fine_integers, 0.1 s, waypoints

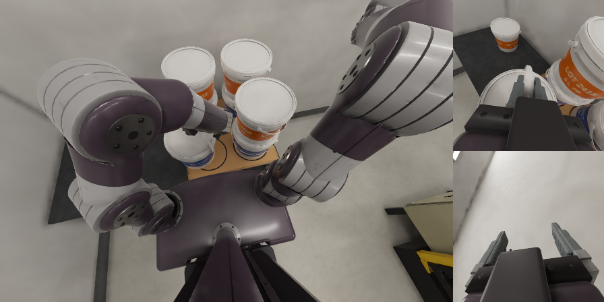R 426 -501 850, 61 -52 61, 42 -44 -79, 94. L 365 93 424, 56 60 -57, 73 -68 0, 21. Base. Camera -1 -13 901, 39 -8 -92, -19 -98 0
42572,-50143,85012,-5182,10281,-21430,9400,36471,9286,42395,-22912,-9933,-11950,2117,0,0,0

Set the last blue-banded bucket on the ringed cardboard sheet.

42656,-50090,85013,-5329,10266,-21435,9400,36223,5067,41542,-23016,-9908,-11970,0,7,-88,-1
